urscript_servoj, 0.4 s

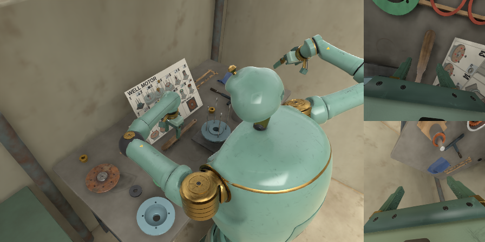R joints 77 125 -58 118 -108 70 -172, 342 -609 299, 55 -27 -79, 44 90 0, 110. L joints 92 11 -90 82 116 -106 24, 511 8 87, 0 0 -100, 99 17 0, 63. Torso joints 276. Base. Camera -131 476 952, 55 -45 -70, -65 -76 -1
servoj([1.3372, 2.1868, -1.0119, 2.0588, -1.8871, 1.2281, -3.0099]) # right
rq_move(0) # right
servoj([1.6111, 0.1904, -1.5735, 1.4310, 2.0303, -1.8427, 0.4239]) # left
rq_move(109) # left
set_torso([0.276])
set_base([0.000, 0.000, 0.0000])

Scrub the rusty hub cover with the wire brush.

servoj([1.5152, 0.1892, -1.5909, 1.4087, 1.9008, -1.7674, 0.3692]) # left
rq_move(125) # left
